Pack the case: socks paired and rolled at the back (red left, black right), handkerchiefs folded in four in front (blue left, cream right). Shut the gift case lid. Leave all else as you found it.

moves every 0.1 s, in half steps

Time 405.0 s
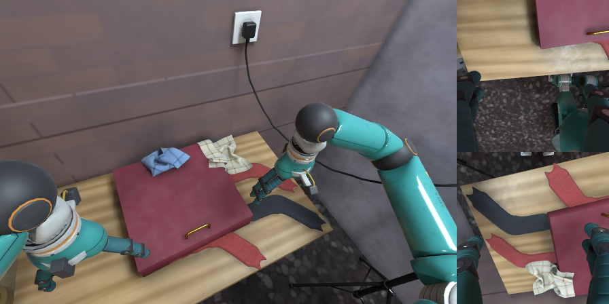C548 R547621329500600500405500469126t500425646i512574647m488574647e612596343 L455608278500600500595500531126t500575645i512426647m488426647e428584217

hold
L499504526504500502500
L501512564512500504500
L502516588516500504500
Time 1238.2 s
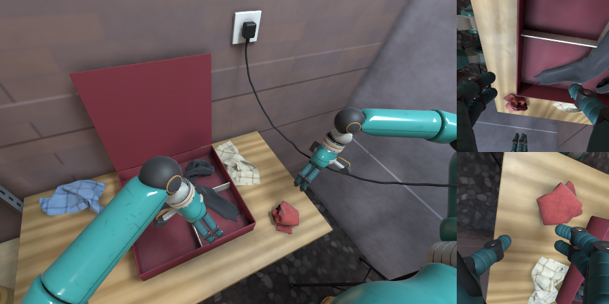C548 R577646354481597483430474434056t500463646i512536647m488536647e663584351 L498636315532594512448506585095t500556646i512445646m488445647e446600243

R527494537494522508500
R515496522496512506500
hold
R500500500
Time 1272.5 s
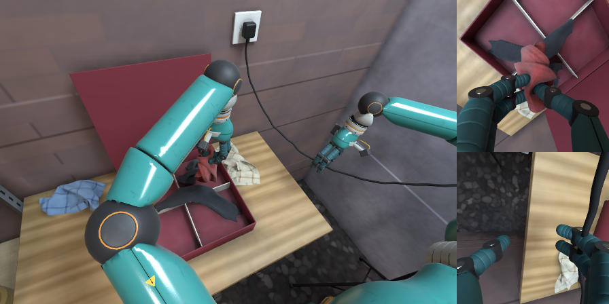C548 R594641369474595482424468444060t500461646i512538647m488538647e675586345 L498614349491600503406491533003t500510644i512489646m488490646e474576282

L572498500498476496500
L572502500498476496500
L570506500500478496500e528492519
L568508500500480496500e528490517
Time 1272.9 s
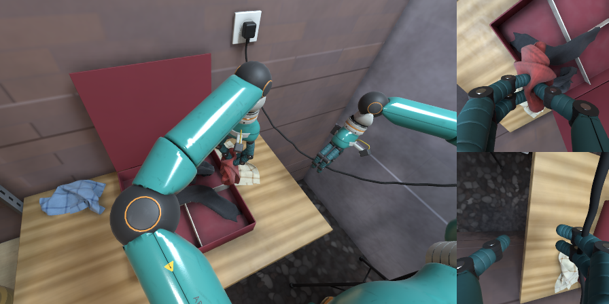C548 R594641369474595482423468444060t500461646i512538647m488538647e675586345 L514614348493600500401493516003t500510644i512490646m488490646e480575287

L568506500500480496500
L568506500500480496500
L564506499500482496500
L540504501
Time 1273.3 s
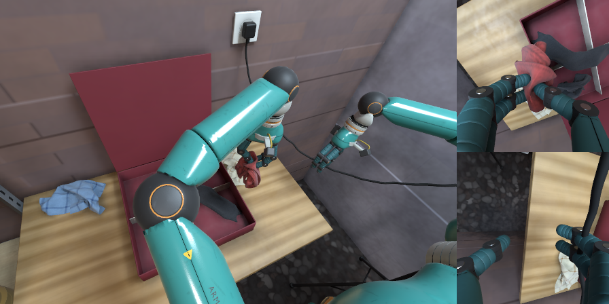C548 R594641369474595482423468444060t500461646i512538647m488538647e675586345 L530616348496600500400496499003t500510644i512490646m488490646e487574292

L514502500500496498500
hold
hold
hold
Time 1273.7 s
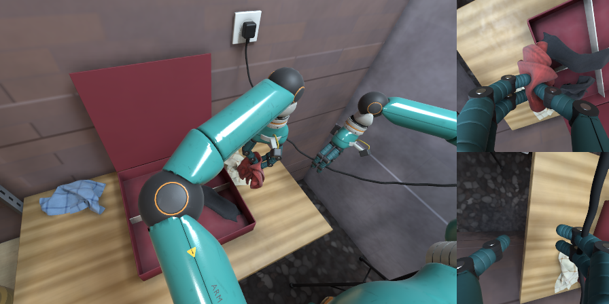C548 R594641369474595482424468444060t500461646i512538647m488538647e675586345 L532616348497600500400497497003t500510644i512490646m488490646e487574292

hold
hold
hold
hold
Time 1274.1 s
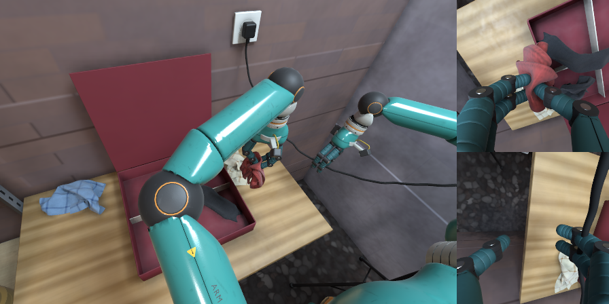C548 R594641369474595482424468444060t500461646i512538647m488538647e675586345 L532616348497600500400497497003t500510644i512490646m488490646e487574292

hold
hold
hold
hold
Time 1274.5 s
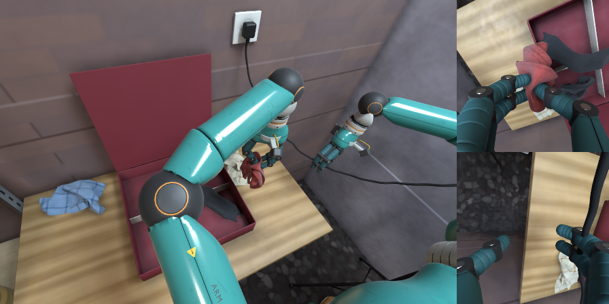C548 R594641369474595482424468444060t500461646i512538647m488538647e675586345 L532616348497600499400497497003t500510644i512490646m488490646e487574292

hold
hold
hold
hold
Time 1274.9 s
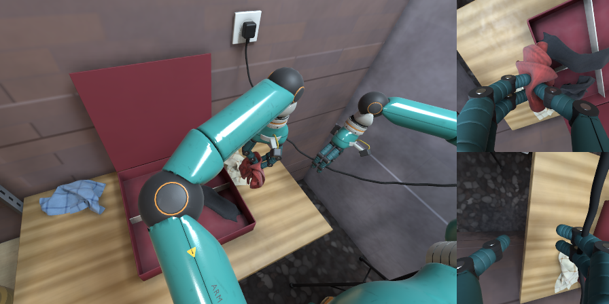C548 R594641369474595482424468444060t500461646i512538647m488538647e675586345 L532616348497600499400497497003t500510644i512490646m488490646e487574292

hold
hold
hold
hold
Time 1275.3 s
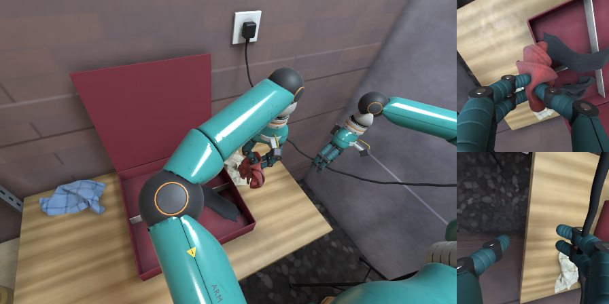C548 R594641369474595482423468444060t500461646i512538647m488538647e675586345 L532616348497600499400497497003t500510644i512490646m488490646e487574292

L508516492500500506500
L516532482500500512500
L522540479500500514500
L522540479500500514500e514498506
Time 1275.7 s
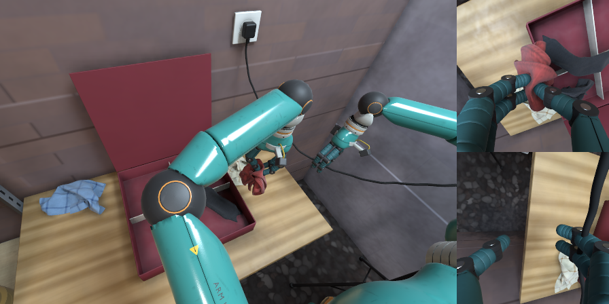C548 R594641369474595482424468444060t500461646i512538647m488538647e675586345 L535622345490599500401490497003t500510644i512490646m488490646e488575293

L520542478500500516500
L520540480500500516500
L520540480500500516500
L522542483500500516500
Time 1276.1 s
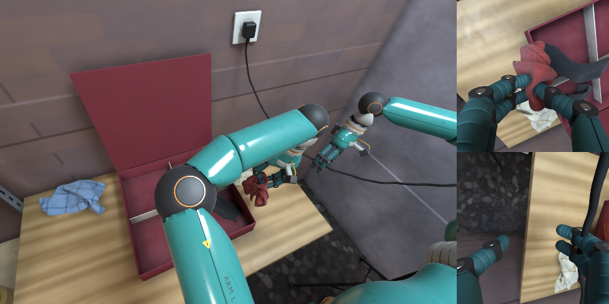C548 R594641369474595482424468444060t500461646i512538647m488538647e675586345 L539631341478598499403478497003t500510644i512490646m488490646e493575296

L526546485498500514500
L532550489500500512500
L542546495500500508500
L552538501e545512523
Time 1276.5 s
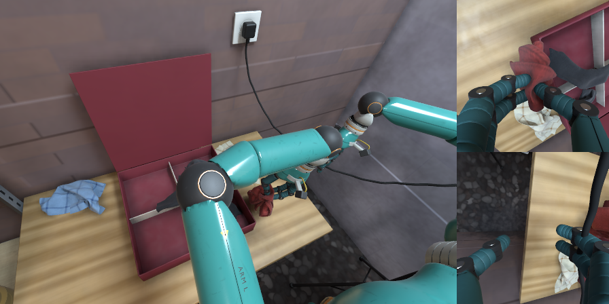C548 R594641369474595482423468444060t500461646i512538647m488538647e675586345 L545640338469595499405469497003t500510644i512490646m488490646e500579301

L556534501500500496500e540512519
L558536497500500490500e530520517
L556536495500500484500e518524512
L554532493500500478500
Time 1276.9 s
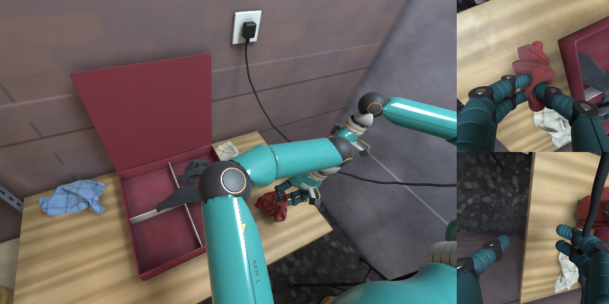C548 R594641369474595482424468444060t500461646i512538647m488538647e675586345 L559649338475597499403475497003t500510644i512490646m488490646e508583304

L554530491501500472500
L550526491503500472500
L530516495500500482500
L510506498500500492500
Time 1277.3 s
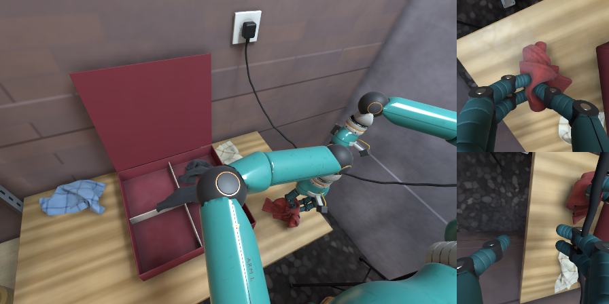C548 R594641369474595482424468444060t500461646i512538647m488538647e675586345 L569654336492600499400492497003t500510644i512490646m488490646e506588306

hold
hold
Lt500495498
hold
hold
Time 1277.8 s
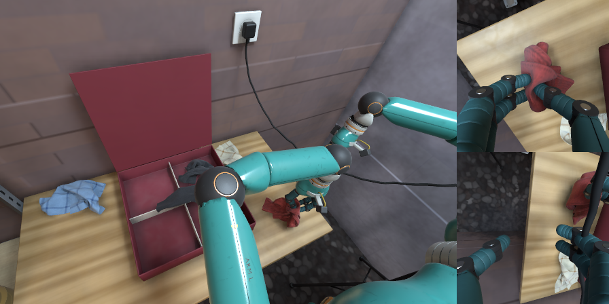C548 R594641369474595482423468444060t500461646i512538647m488538647e675586345 L569654336493600499400493497003t500510644i512490646m488490646e505588306

L500496500500500492500
L500494500500500482500
L500494500500500478500
L500494500500500480500i500505498
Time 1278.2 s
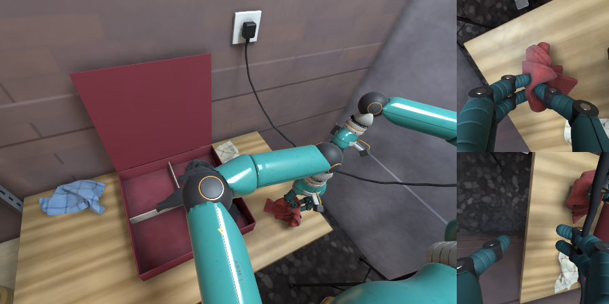C548 R594641369474595482424468444060t500461646i512538647m488538647e675586345 L569653336505600500400505497003t500510644i512490646m488490646e500590304

L498496500500500480500
L496500500500500478500
L494502500500500478500
L494504500500500480500
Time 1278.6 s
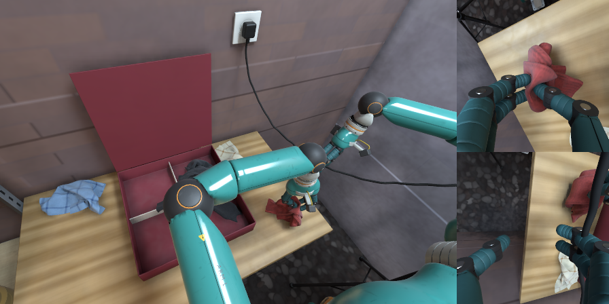C548 R594641369474595482424468444060t500461646i512538647m488538647e675586345 L569653336521598500402521497003t500510644i512490646m488490646e491595302

L494506500500500480500
L492508500500500480500e462524483
L490510502500500478500e462524481
L490514502500500478500
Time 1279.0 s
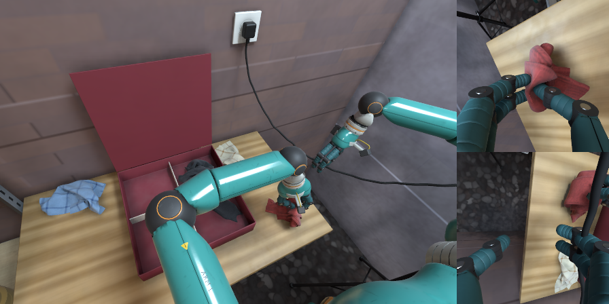C548 R594641369474595482424468444060t500461646i512538647m488538647e675586345 L568655336536593501407536498003t500509644i512490646m488490646e483600298

L484522502500500478500
L480532502500500480500
L478534504m500504498
L478534504500500500500
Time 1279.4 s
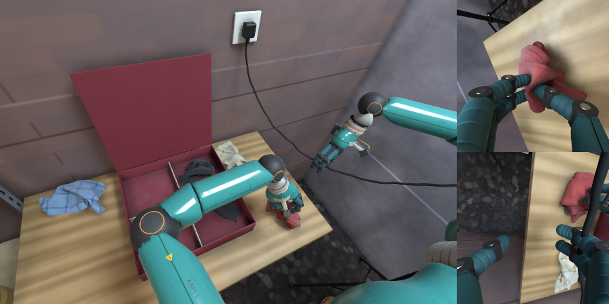C548 R594641369474595482423468444060t500461646i512538647m488538647e675586345 L563661337546589501411546498003t500509644i512490646m488490646e476608294

L484532502500500516500
L488524500499500524500
L494512500500500518500m500504499
hold
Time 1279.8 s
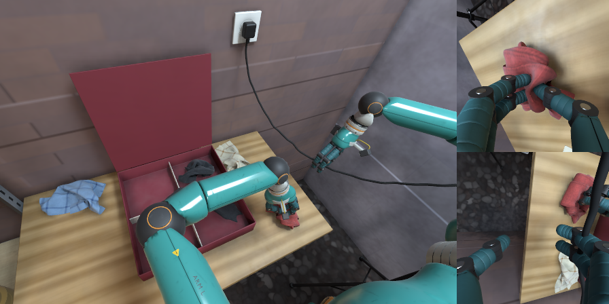C548 R594641369474595482423468444060t500461646i512538647m488538647e675586345 L561666337535594501406535498003t500509644i512490646m488490646e478607296

hold
hold
Lt500495498
L502500500500500504500t500496499m500503499
L502494500500500512500t500501500i500500499m500499500
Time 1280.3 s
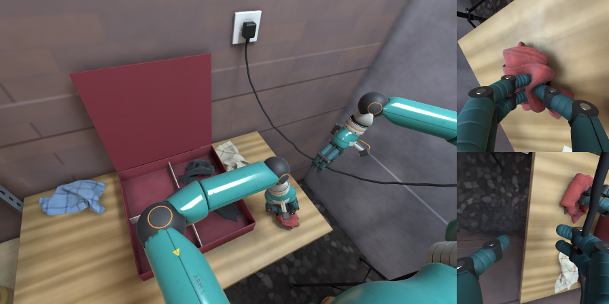C548 R594641369474595482424468444060t500461646i512538647m488538647e675586345 L561666337533594501406534498003t500510644i512490646m488490646e479607296

L502484500500500516500t500508501i500493500m500493500
L502470500500500512500t500517501i500485501m500484501
L494456498500504508500t500510501i500491501m500492501e506464500
L480444496500514502500t500512501i500488501m500488501e492466490
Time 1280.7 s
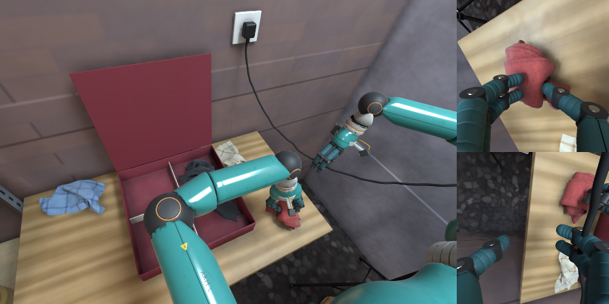C548 R594641369474595482424468444060t500461646i512538647m488538647e675586345 L561660337525597500403525499026t500523645i512479646m488479647e482600298

L466442493498520496500t500505500i500494500m500495500e476476479
L452450491498520494500t500511500i500489500m500488500
L444462487498520494500t500505500i500495500m500495500
L444466485498518492500t500508500i500492500m500492500
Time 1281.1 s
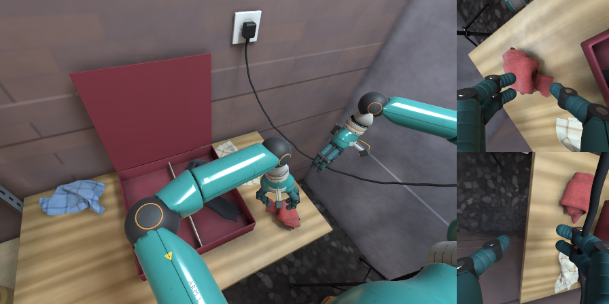C548 R594641369474595482423468444060t500461646i512538647m488538647e675585345 L553650335527596496404527511043t500531646i512471647m488471647e475597292

L444468485498518492500
L440476485498518494500t500505500i500495500m500495500
L438482487498518496500t500504500i500496500m500495500
L436484485498518496500i500497500
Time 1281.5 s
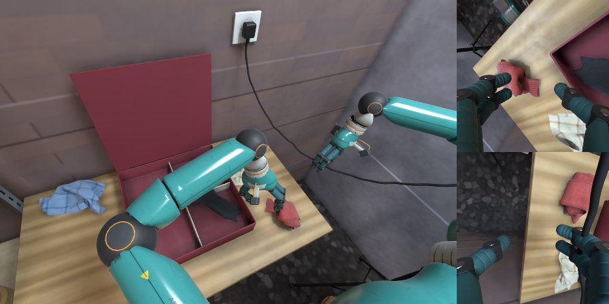C548 R594641369474595482424468444060t500461646i512538647m488538647e675585345 L540643332532594491408533524055t500537646i512465647m488465647e467598284

L438486485498520496500e471498467
L440490487498520498500e477496471
L442494487498520498500e479502474
L442494487498520496500e481504476
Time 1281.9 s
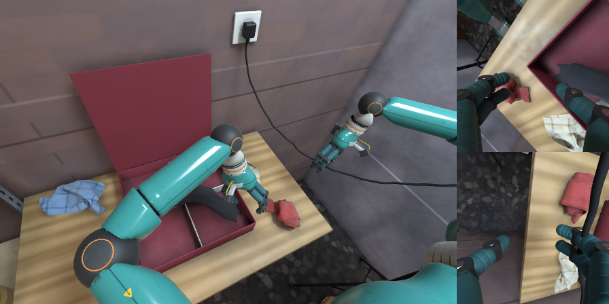C548 R594641369474595482424468444060t500461646i512538647m488538647e675586345 L525641328533593485415536538059t500539646i512463647m488462647e462598278

L452496487498518496500
L476498493
hold
hold
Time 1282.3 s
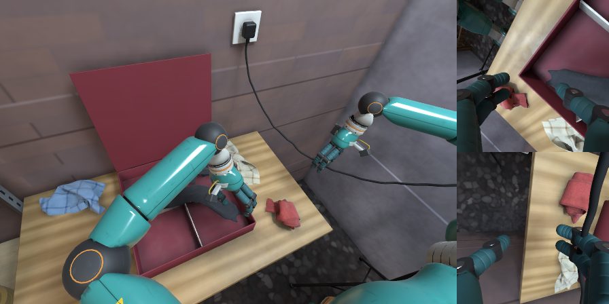C548 R594641369474595482424468444060t500461646i512538647m488538647e675586345 L519640326533593482419538544060t500539646i512463647m488462647e459598275

hold
R490512482500508500500t500502500i500498500m500498500
R483526462500514500500t500506499i500496499m500495499
R479530456500516500500t500501500i500499500m500499500
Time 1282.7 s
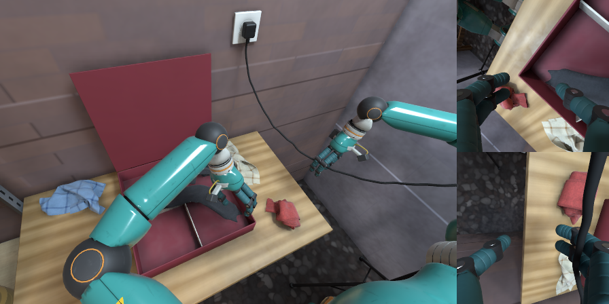C548 R592644365473595483421468448056t500463645i512536646m488536647e676586344 L519640326533593482419538544060t500539646i512463647m488462647e460598275

R477528457500516500500t500504500i500496500m500496500
R473528457500518500500
R471530455500518498500i500498500m500498500
R471534453500518498500t500506499i500496499m500495499
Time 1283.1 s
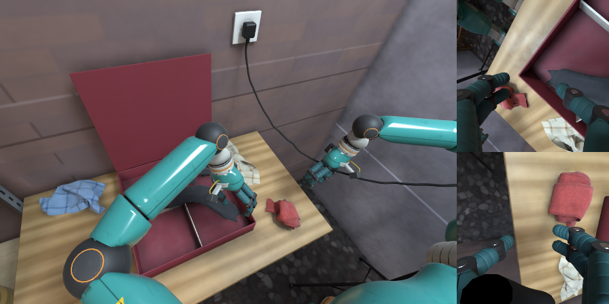C548 R587649357472595486415469457050t500466645i512533647m488533647e675587345 L519640326533593482419538544060t500539646i512463647m488462647e460598275

R471536453500518500500t500505500i500495500m500495500
R471532451500518504500m500495500
R469530447498516506500t500504500i500496500m500496500
R469528447496516508500t500504500i500496500m500495500
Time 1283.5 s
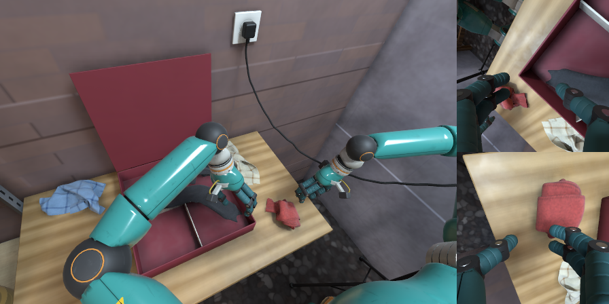C548 R580657345469595491410468470039t500472645i512529646m488528646e671588348 L519640326533593482419538544060t500539646i512463647m488462647e460598275

R471530451496516510500t500501500i500499500m500499500e482502512
R479540472496510514500t500504499i500497499m500497499e492510506
R488552490496502514500t500500501i500500501m500499500
R496544498500500502500t500503500i500498500m500497500
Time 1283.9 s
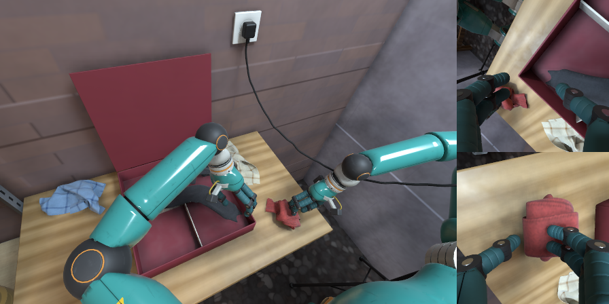C548 R575666338460591490411459478033t500475645i512526646m488525646e669591350 L519640326533593482419538544060t500539646i512462647m488462647e460599275

R496524500504500492500
R494512498502500494500t500504500i500495500m500496500
R492506498t500504500i500491500m500496500
R492502498500500494500t500504500i500490500m500496500
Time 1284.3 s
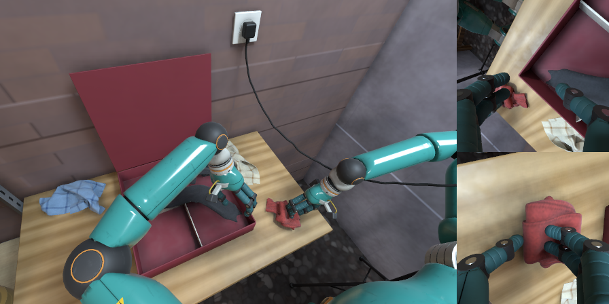C548 R573669338463593491410462478025t500480645i512522646m488521646e665591352 L519640326533593482419538544060t500539646i512462647m488462647e460599275

R490496498504500486500t500504500m500492500
R490494498506500478500t500504501m500491501
R492496500507500474500t500504501i500495500m500496501
R496496500504500480500t500504500i500495500m500495500
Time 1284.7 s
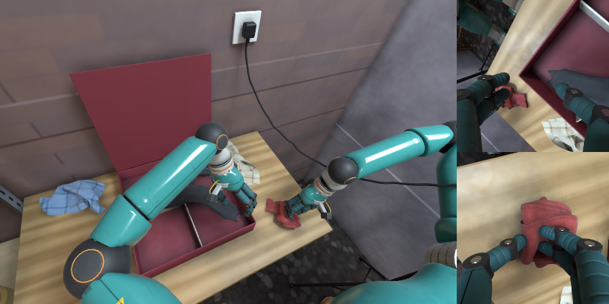C548 R572668337476597495406476476014t500484646i512515646m488514647e655589356 L519640326533593482419538544060t500539646i512462647m488462647e460599275

R498496500502500486500t500506500m500494500
Rt500506500i500495500
Rt500506500i500495500m500494500
Rt500507499i500494500m500493499
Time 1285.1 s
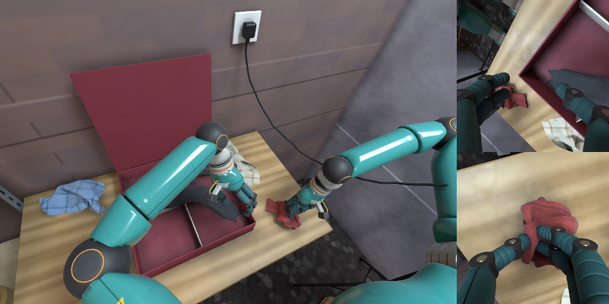C548 R571668337482598496405481476006t500488646i512512647m488510648e651588357 L519640326533593482419538544060t500539646i512462647m488462647e460599275

Rt500507499i500494500m500492499
Rt500503499i500493499m500492499
Ri500492499m500497499
R500498502t500505498i500496498m500495498 Lt500504500i500496500m500496500
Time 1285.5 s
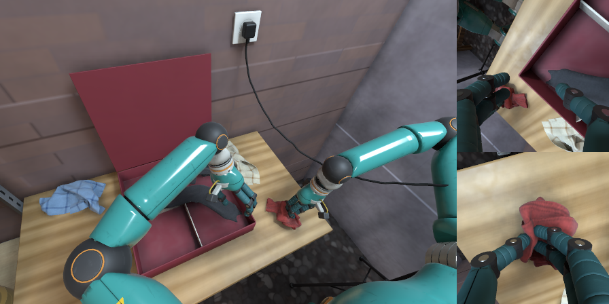C548 R571668337482598496405481476003t500489647i512508648m488508649e651588357 L519640326533593482419538544060t500539646i512462647m488462647e460599275

R492480500t500509496i500495497m500493496 Lt500513500i500487500m500488500
R482458500t500513495i500493496m500490496 Lt500504500i500496500m500497500
R476448497t500514494i500491496m500489495e482470496 Lt500508500i500491500m500492500
R476450495 Lt500513500i500486500m500486500
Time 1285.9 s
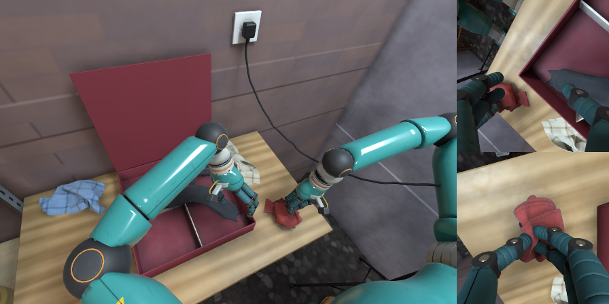C548 R568659337482598496405482476000t500490647i512508647m488507648e649584356 L519640326533593482419538544078t500548646i512453647m488453647e460599275

R484468498 Lt500520500i500478500m500478500
Lt500518499m500482499
Lt500511499i500490499
hold
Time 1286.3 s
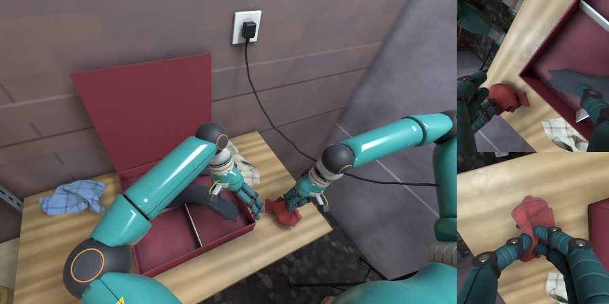C548 R566656337482598496405482476000t500490647i512508647m488507648e648582356 L519640326533593482419538544117t500568645i512434647m488434647e460598275

Lt500502500
hold
hold
R494476502
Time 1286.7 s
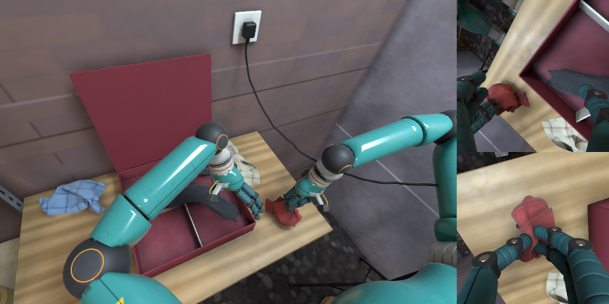C548 R566656337482598496405482476000t500490647i512508647m488507648e648582356 L519640326533593482419538544120t500570645i512432646m488433646e460598275

R488452506
R486444506
R486444506
R486440504
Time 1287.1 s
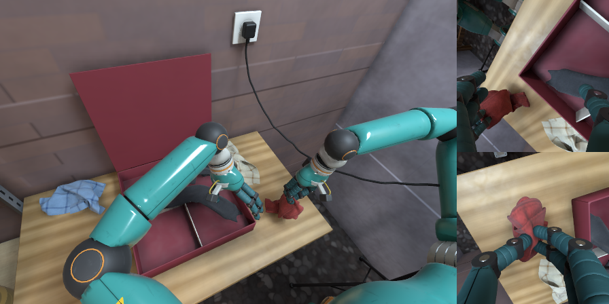C548 R563643338482598496405482476000t500490647i512508647m488507648e647578354 L519640326533593482419538544120t500570645i512432646m488433646e460598275

R490444502e494474490
R494466500
R498490500
R500500500
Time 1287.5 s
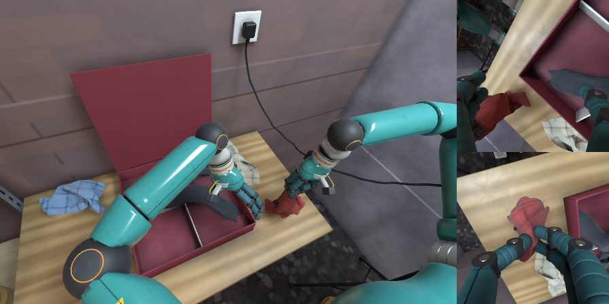C548 R562637338482598496405482476000t500490647i512508647m488507648e646575353 L519640326533593482419538544120t500570645i512432646m488433646e460598275

hold
hold
R490476502 L488494500
R482454504 L474488499
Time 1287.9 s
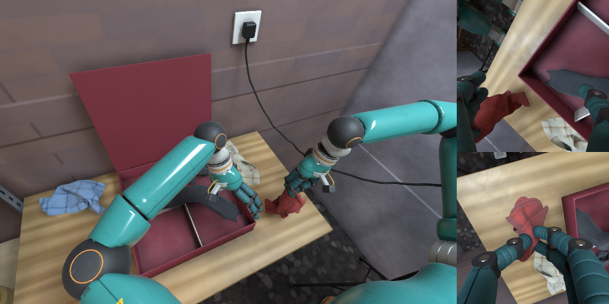C548 R561634339482598496405482476000t500490647i512508647m488507648e645574353 L517639326533593482419538544120t500570645i512432646m488433646e459598275

R480446504 L468486499
R480448502 L470488499
R480446502 L470488501
R478448502e478474490 L470488501
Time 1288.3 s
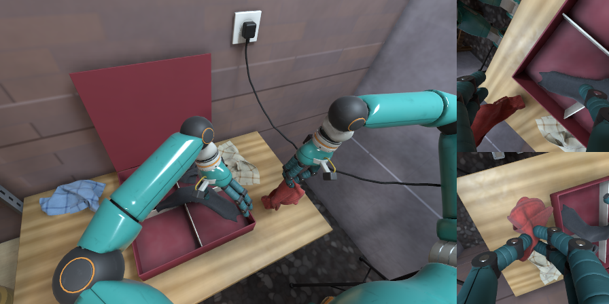C548 R556622339482598496405482476000t500490647i512508647m488507648e641570352 L510636326533593482419538544120t500570645i512432646m488433646e458598272

R470462501 L476490499
R462474503 L482492500
R458480505 L484494500
R460482505 L484494500
